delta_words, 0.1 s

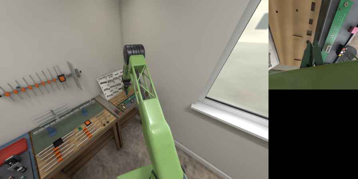R -93 719 919, 1 100 1, 97 0 -26, 7. Base. Camera 760, 0 56 83, 100 0 0

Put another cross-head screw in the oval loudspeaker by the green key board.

R left 19 up 2 near 41 tipaway 0 close 7
